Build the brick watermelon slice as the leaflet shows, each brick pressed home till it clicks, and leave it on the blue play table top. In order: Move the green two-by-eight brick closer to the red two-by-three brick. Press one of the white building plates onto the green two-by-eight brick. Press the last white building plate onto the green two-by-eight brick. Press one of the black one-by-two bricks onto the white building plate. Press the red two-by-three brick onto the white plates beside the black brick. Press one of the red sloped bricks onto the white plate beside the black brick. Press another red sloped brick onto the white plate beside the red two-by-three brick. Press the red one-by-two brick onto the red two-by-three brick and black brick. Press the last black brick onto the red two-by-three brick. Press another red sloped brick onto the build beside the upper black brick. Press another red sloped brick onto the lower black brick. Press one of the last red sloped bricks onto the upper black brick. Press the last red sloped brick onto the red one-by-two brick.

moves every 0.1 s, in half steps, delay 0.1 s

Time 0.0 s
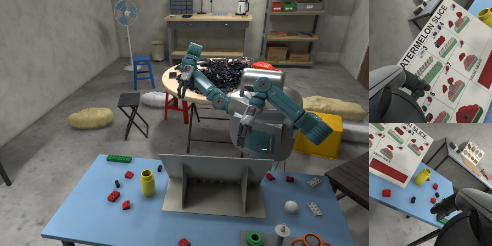C531 R499642565500600500447500415096t515488623i521606624m504606625e501637643 L558655476500600500553500585096t515512623i521394624m504394625e627644469

hold
R500498500 L500498500
R502490501e503490502 L502490501e502492504
R502482504e507480507 L500480503e503484507
R502474504e509470511 L502472504e503476510
R500468503e509460511 L500466503499500502500e504472512
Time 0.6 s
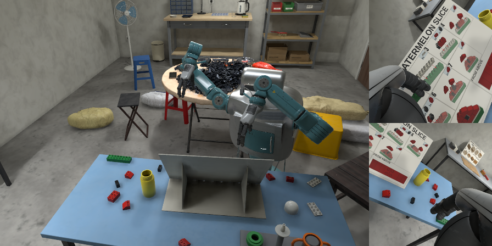C531 R499640566500600500447500415096t515488623i521606624m504606625e502635644 L558653476500600500553500585096t515512623i521394624m504394625e627642470

R502460501499500502500e511452513 L502460501e504468515
R502452501e514446512 L502452501e502462518
R502446501e517440510 L502446501e498458520
R500448500e516440509 L499448502e498458520
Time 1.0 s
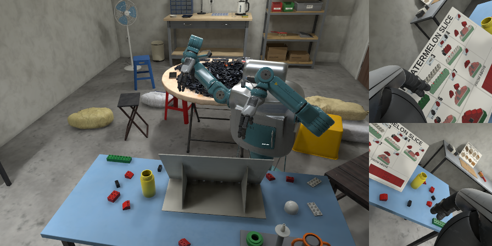C531 R499631566499600500447499415096t515488623i521606624m504606625e504625646 L559643477499600499553501585096t515512623i521394624m504394625e628635473

R500452500e513444509 L500452500e502458518
R499456502e513448509 L500456500e504460518
R500460500e510452510 L500462500e504464515
R500460500e509452509 L500460500e504464515
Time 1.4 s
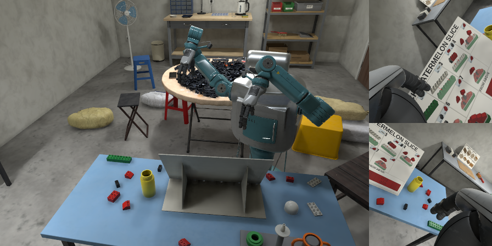C531 R499620566499600500447499415096t515488623i521606624m504606625e508612648 L559632477499600499553501585096t515512623i521394624m504394625e628626477

R500460500e509452509 L500460500e504464515
R500458500e510452507 L500458500e503462517
R500460500e510452507 L500460500e503464517
R500462500e509454509 L500462500e504464515
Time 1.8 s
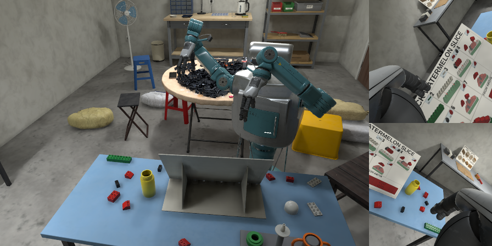C531 R499611566499600500447499415096t515488623i521606624m504606625e510601649 L559624477499600499553501585096t515512623i521394624m504394625e629618481

R500462500e507454507 L500462500e504464515
R500462500e507454507 L500462500e502464514
R500458500e508450506 L500458500e501462516
R500458500e508450506 L500458500e501460516
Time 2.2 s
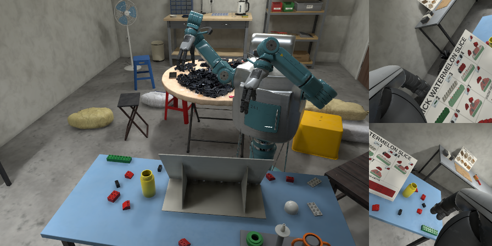C531 R499603566499600500447499415096t515488623i521606624m504606625e512591650 L559615477499600499553501585096t515512623i521394624m504394625e630610484

R500458500e508450506 L500458500e503460517
R498460499e507452505 L500460500e502462514
R500458497e508452503 L498458499e501460516
R501460498e508454503 L498460499e501462516
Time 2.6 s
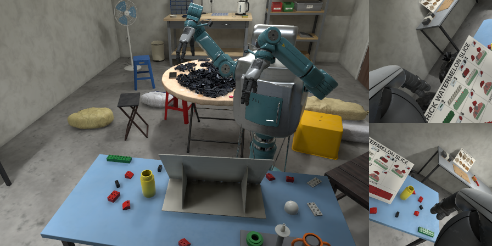C531 R499594566499600500447499415096t515488623i521606624m504606625e513580651 L559606477499600499553501585096t515512623i521394624m504394625e630601487

R500464500e507456505 L500464500e501466513
R498462499e505456503 L500462500e501464513
R498460499e506454502 L498460499e500462514
R500460500e506454502 L500462497e500464514
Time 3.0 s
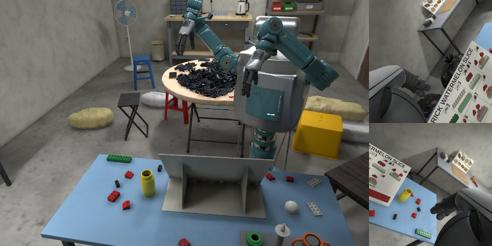C531 R499585566499600500447499415096t515488623i521606624m504606625e515570652 L559598477499600499553501585096t515512623i521394624m504394625e630593491

R500462500e505456503 L501464498e501464513
R498462499e503456502 L500462500e501464513
R498460499e504454501 L498460499e497462515
R500460500e504454501 L498460499e497464515
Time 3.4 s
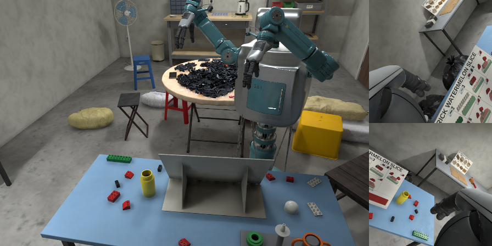C531 R499577566499600500447499415096t515488623i521606624m504606625e516560652 L559589477499600499553501585096t515512623i521394624m504394625e630585493

R501462498e504454501 L500464500e498464513
R500464497500500500500e503456500 L500466500e496466512
R498468499e502458501 L500470497e496470512
R498476499e499464502 L498476499501500498500e497476508
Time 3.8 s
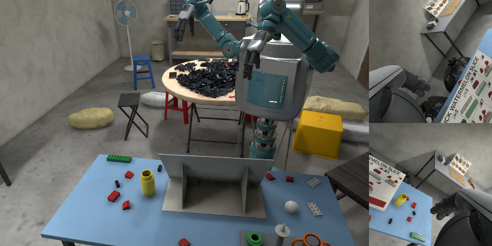C531 R499568566499600500447500415096t515488623i521606624m504606625e517550652 L559581476499600499553501585096t515512623i521394624m504394625e629578496

R498484499e497476500 L498484499e495486507
R498492499 Le495500504
R500498497501500498500 L500498497
hold
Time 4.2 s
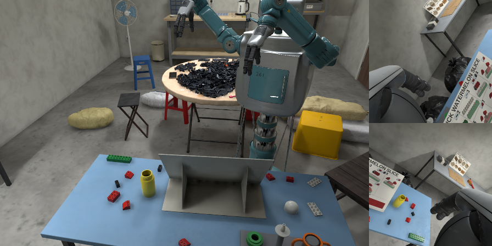C531 R498565565500600500447500415096t515488623i521606624m504606625e516545652 L558578476500600500553500585096t515512623i521394624m504394625e628575498

hold
hold
hold
L500500500 B502499500
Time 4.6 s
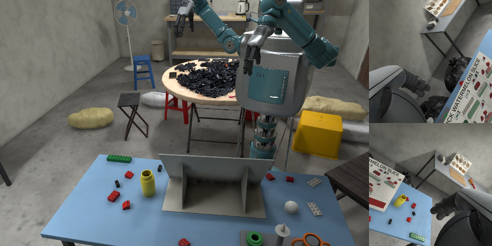C531 R499565565500600501447501415096t515488623i521606624m504606625e517545652 L558578476500600500553500585096t515512623i521394624m504394625e628575498

B509495500
B518489500
B527484500
B535480500
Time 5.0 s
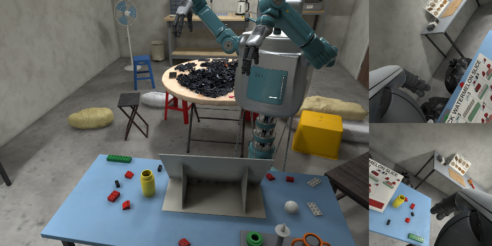C531 R496564563500600500447500415096t515488623i521606624m504606625e513545650 L555577474499600500553501585096t515512623i521394624m504394625e624575496

B541476500
B546473501
B551470501
B555468500
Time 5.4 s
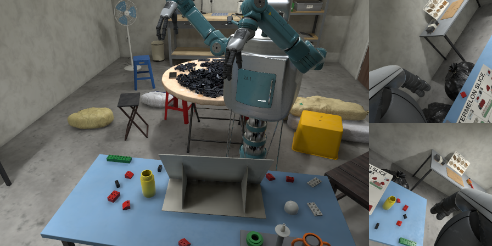C531 R477564553500600501447500415096t515488623i521606624m504606625e494545640 L537578464500600500553500585096t515512623i521394624m504394625e606575486

B556467500
B557467500
B556467501
B553469501
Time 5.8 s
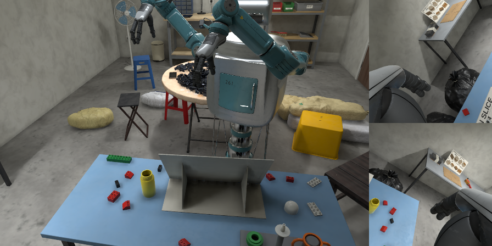C531 R451565540500600501447501415096t515488623i521606624m504606625e469545627 L511578451500600500553500585096t515512623i521394624m504394625e581575472

B549471500
B545474500
B539477500
B532481500
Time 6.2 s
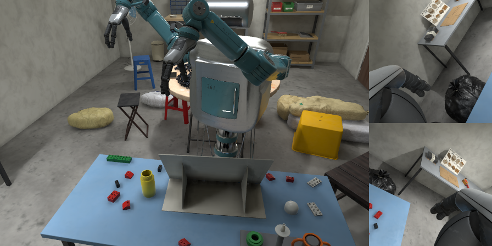C531 R427565527500600501448501415096t515488623i521606624m504606625e446545614 L488578438500600500553500585096t515512623i521394624m504394625e558575460

B524486500
B515491500
B506496500
hold
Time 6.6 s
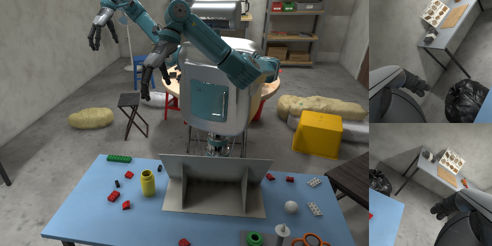C531 R415565521500600501448501415096t515488623i521606624m504606625e433545608 L475578432500600500553500585096t515512623i521394624m504394625e546575454

hold
hold
hold
hold
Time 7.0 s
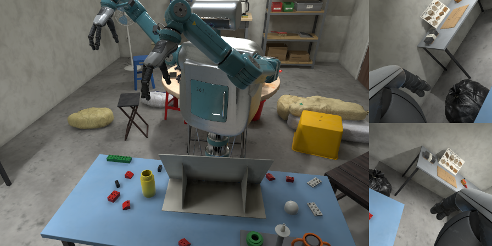C531 R416564521500600501448500415096t515488623i521606624m504606625e434545608 L476578432500600500553500585096t515512623i521394624m504394625e546575454

hold
hold
hold
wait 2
Ri501500500m501500500
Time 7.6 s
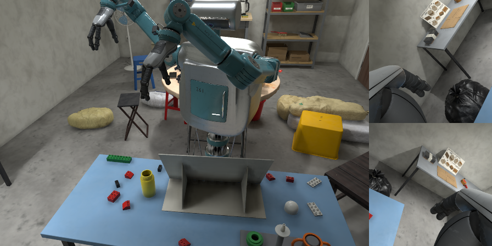C531 R416565521500600501448501415096t515488623i522605624m505606625e434545608 L476578432500600500553500585096t515512623i521394624m504394625e546575454

Ri502500500
Ri502500500m502500500
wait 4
R498516499t500501500i501495501m500498500
R496536499500498500500t500507501i501490501m500493500
R493572500500496500500t500512501i500486501m500488500
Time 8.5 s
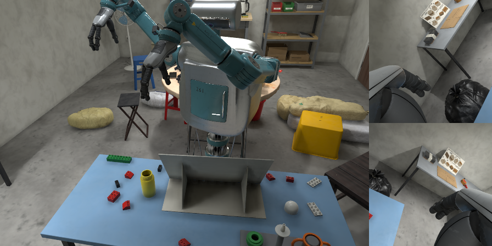C531 R416567521500600501448500415096t515489623i524602625m506605625e432547609 L476578432500600500553500585096t515512623i521394624m504394625e546575454

R493604500500494500500t500515501i500488500m500488500
R493620495500492500500t500513500i500489500m500488500
R493622493500490500500t500512500i500489500m500488500
R493624493500488500500t500512500i500490500m500488500
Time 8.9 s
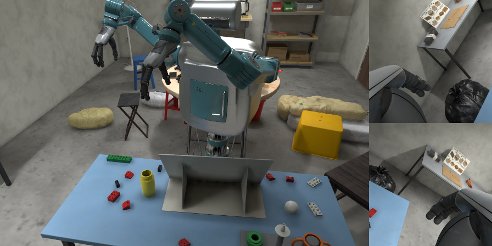C531 R414586521500600501451500413071t515504624i524588626m506592625e427556612 L476578432500600500553500585096t515512623i521394624m504394625e546575454

R495622494500488500500t500506500i500496500m500495500
R493620495500488500500t500504500i500497500m500495500
R492618494500488500500t500501500i500498500m500498500
R492618494500488500500t500511499i499493499m500494499
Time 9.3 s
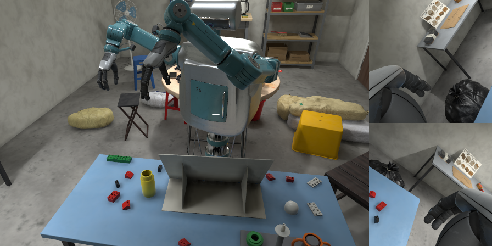C531 R413612519500600501459501409052t515514624i524579626m506582625e419572614 L476578432500600500553500585096t515512623i521394624m504394625e546575454

R489618495500488500500t500501500i500499500m500499500e483572503
R489620495500488500500i500501500m500499500e489556502
R489620495499488502500
R489620495499488502500t500498500
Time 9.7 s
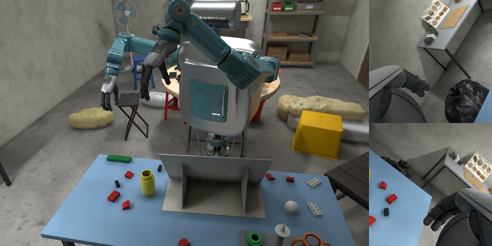C531 R411638518500600501468501405045t515517624i524577625m506578625e415587614 L476578432500600500553500585096t515512623i521394624m504394625e546575454

R489618495500488500500i500501500
R489620495500490500500
R492620494500490500500
R493620493499490502500
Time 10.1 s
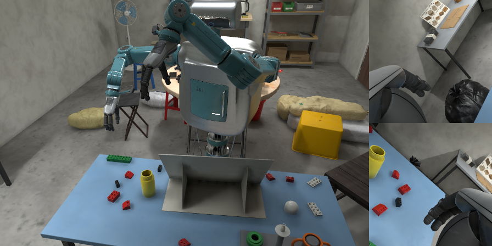C531 R408664517500600501476501403048t515515624i524578625m506578625e415606612 L476578432500600500553500585096t515512623i521394624m504394625e546575454

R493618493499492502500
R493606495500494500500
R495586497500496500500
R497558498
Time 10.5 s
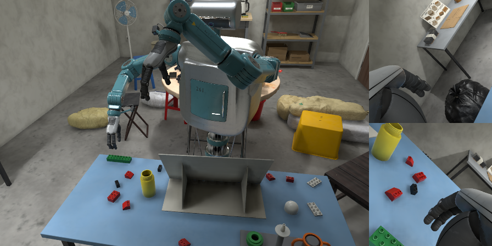C531 R407689515500600500482500402048t515515624i524578625m506578625e419625609 L476578432500600500553500585096t515512623i521394624m504394625e546575454

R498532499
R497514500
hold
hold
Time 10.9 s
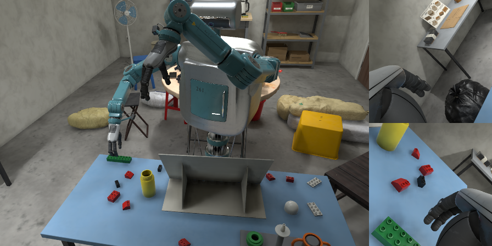C531 R406698515500600500483500401048t515515624i524578625m506578625e421630607 L476578432500600500553500585096t515512623i521394624m504394625e546575454

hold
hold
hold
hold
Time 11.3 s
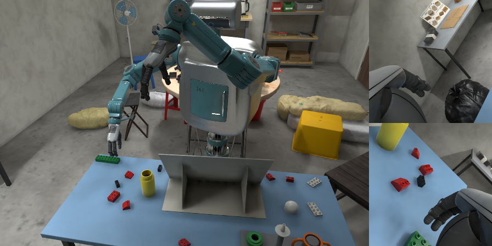C531 R406698515500600500483500401048t515515624i524578625m506578625e421630607 L476578432500600500553500585096t515512623i521394624m504394625e546575454

R486496500
R470494498500502500500
R448490497499504502500
R436490496499504502500
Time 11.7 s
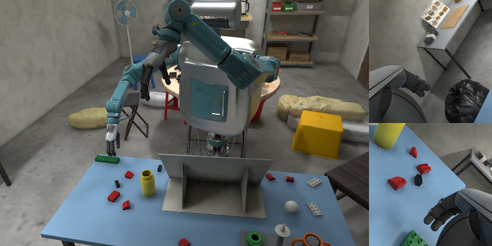C531 R403697515500600500482500402048t515515624i524578625m506578625e420630607 L476578432500600500553500585096t515512623i521394624m504394625e546575454

R455502498
R483514500500502500500
R497512500
hold
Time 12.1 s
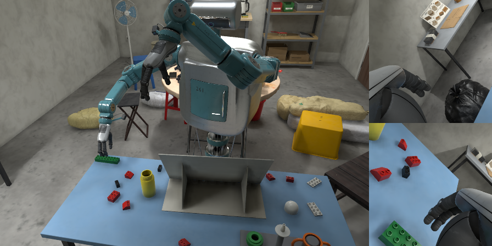C531 R394698514500600500480500402048t515515624i524578625m506578625e419630604 L476578432500600500553500585096t515512623i521394624m504394625e546575454

hold
hold
R493512500
R486524500
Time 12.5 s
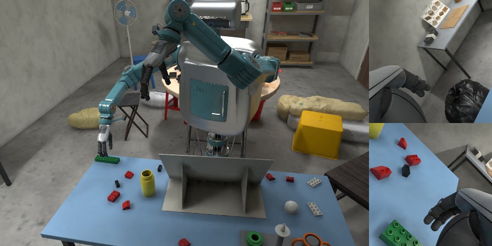C531 R394698515499600500480500402048t515515624i524578625m506578625e420630604 L476578432500600500553500585096t515512623i521394624m504394625e546575454

R484538501503502500500
R484546501
R491544499
R497536498
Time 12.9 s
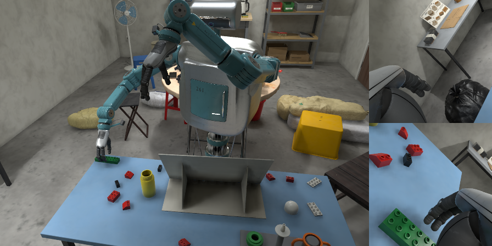C531 R391707515500600501479501402048t515515624i524578625m506578625e421635601 L476578432500600500553500585096t515512623i521394624m504394625e546575454

R498524499
R500512500
R500504500
hold
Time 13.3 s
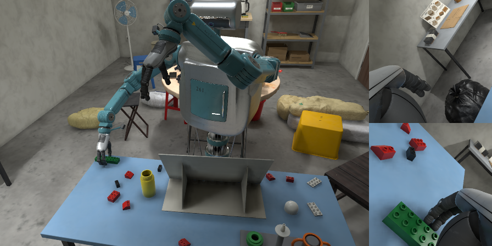C531 R391711514500600501479501402048t515515624i524578625m506578625e422638599 L476578432500600500553500585096t515512623i521394624m504394625e546575454

Rt500503500i500497500m500498500
Rt500509500i500492500m500492500
R499502502500500500500t500512500i500488500m500488500
Rt500511500i500488500m500488500
Rt500510500i500489500
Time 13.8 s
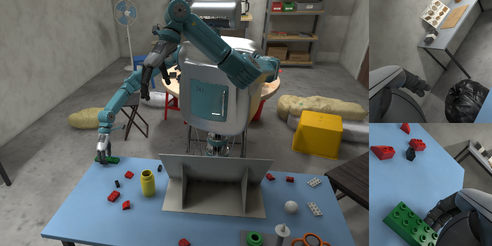C531 R391711514500600500479500402030t515524624i524570626m506569625e422638599 L476578432500600500553500585096t515512623i521394624m504394625e546575454

Rt500503499i500500499m500500499
Rt500507497i499499498m500499498
Rt501511496i499497498m500497497
Rm500496498
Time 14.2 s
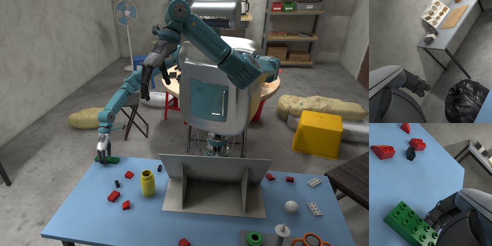C531 R390711515500600501479501402028t515525624i524568625m506568625e422638599 L476578432500600500553500585096t515512623i521394624m504394625e546575454

Ri499494499m500494499
Rt500509498
hold
hold
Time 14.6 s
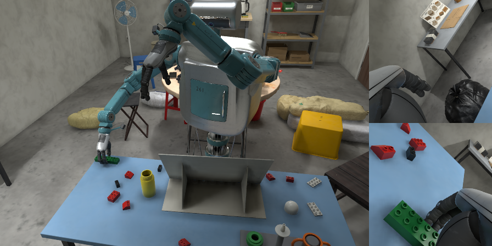C531 R391711515500600501479500402027t515526624i523568625m506568625e422638599 L476578432500600500553500585096t515512623i521394624m504394625e546575454

R502486497
R505472493500506500500
R508470479500530500500
R512476466501552498500
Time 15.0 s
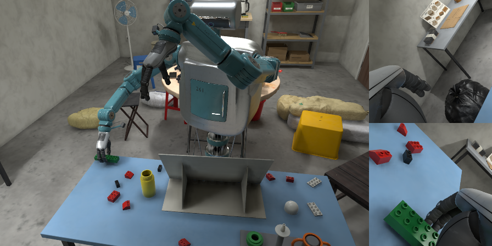C531 R391708514500600501475501403027t515526624i523568625m506568625e422636600 L476578432500600500553500585096t515512623i521394624m504394625e546575454

R512480459500566500500
R509486460499570502500
R509488463499572502500
R512488462499572502500
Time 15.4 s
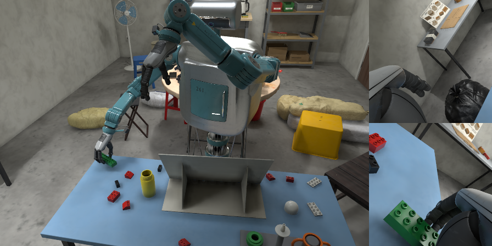C531 R393704505500600501433501426027t515526624i523568625m506568625e427645595 L476578432500600500553500585096t515512623i521394624m504394625e546574454

R513492460499570502500
R513498458500566500500
R515518459502552501500
R513536465502534501500
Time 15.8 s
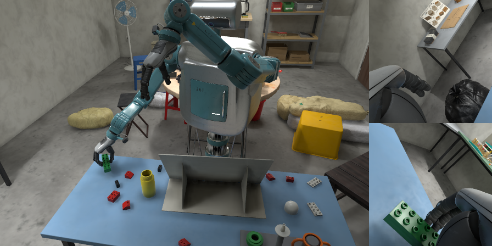C531 R396703497500600499405500467027t515526624i523568625m506568625e437656579 L476578432500600500553500585096t515512623i521394624m504394625e546574454

R508538479500516500500
R503528492
R501518498
R502512501
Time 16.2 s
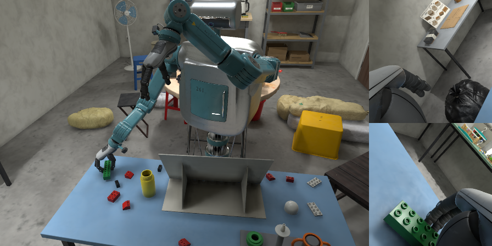C531 R397710493500600500402500478027t515526624i523568625m506568625e442659570 L476578432500600500553500585096t515512623i521394624m504394625e546574454

R500508500
R500506500
hold
hold
Rt500505499i500498500m500497499
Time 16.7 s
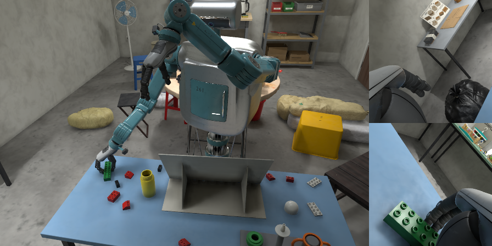C531 R397711493500600500402500478027t515525624i523568625m506568625e442659570 L476578432500600500553500585096t515512623i521394624m504394625e546575454

Rt500499500i500499500m500499500
Ri500501500m500501500
Rt500499500i500502500m500502500
Rt500499500i500503500m500503500
Rt500497500i500504500m500504500
Rt500491500i500509500m500510500
Rt500489500i500511500m500511500
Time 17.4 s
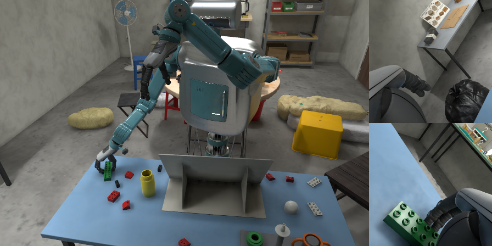C531 R397711493500600500403500478034t515522624i523571625m506571625e442659570 L476578432500600500553500585096t515512623i521394624m504394625e546575454

Rt500490500i500510500m500510500
Rt500497500i501507500m500507500
Rt500501500
Rt500503500i501501500m500502500
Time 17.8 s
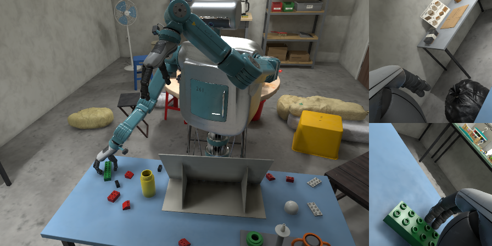C531 R397711493500600500403500478054t515513624i524582625m506582625e442659570 L476578432500600500553500585096t515512623i521394624m504394625e546575454

Ri500502500m500502500
R497502500t501507500i499497500m500498500
Rt501511499i499494500m500495500
Rt501512499i499493500m500494500
R500502500t500510499i500494500m500494500
Rt499492501i500499500m500500501
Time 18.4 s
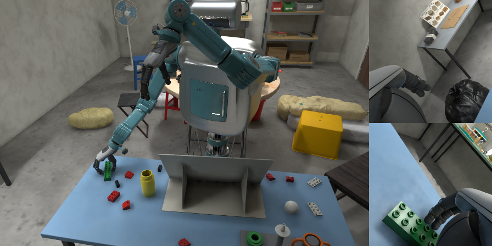C531 R397711493500600500403500478041t516523623i523579625m506579625e442659570 L476578432500600500553500585096t515512623i521394624m504394625e546575454

Ri501501500
hold
Rt500494500 Lm500501500
Rt500496500 Li498500500m500515500
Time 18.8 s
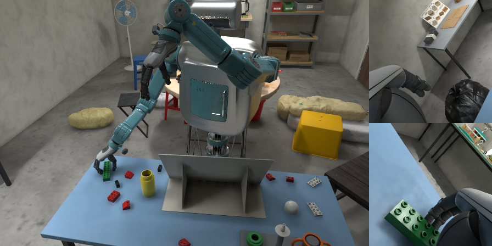C531 R397711493500600500402500478046t515517624i524578625m506577625e442659570 L476578432500600500553500585096t515512623i521394624m504394625e546575454

Li496500500m500547485
Rt500499500m500502500 Li495500500m501555465
Rt500501500 Lm502542453
Rm500503500 Li498500500m502518464
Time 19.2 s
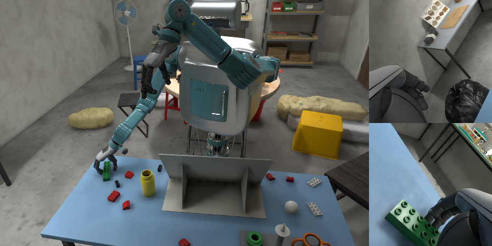C531 R397711493500600500402500478049t515514624i524578625m506577625e442659570 L476578432500600500553500585080t515512623i518394624m504439611e546575454

hold
Rm500502501
Rt501502501
R500496500i499499501 L505496496t500495501i500505501
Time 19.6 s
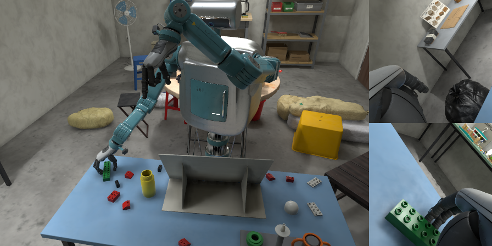C531 R397711493500600500402500478049t515514624i524579625m506579625e442659570 L476578432500600500553500585071t515512623i516395624m506457575e546575454

R500488500m501501501 L517486490500502500500t500489501i500511501e516486494
R500468500m501500500 L538466478497504500500t500487501i500511501e543466489
R502444501t500499500i500500499m500499500 L563444466494504505500t500489499i499512495e576450483
R501438498m499498499 L581430462482506514500t500490493i500513487e595462474
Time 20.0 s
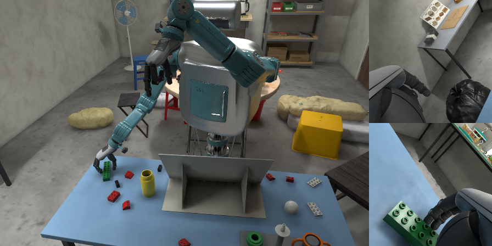C531 R397708493500600500403500478047t516516625i523578626m507580626e441659570 L480574430500600499554501584056t515502624i516405625m506457575e550571453

R503452500502500501500 L589430460465508524500t500488486i501514483
R501474498 L589434460452510532500t500489484i501509487
R500496500 L587442464446508538500t500495491i500503494
R500506500 L594448468449508537500t500497496i499499500
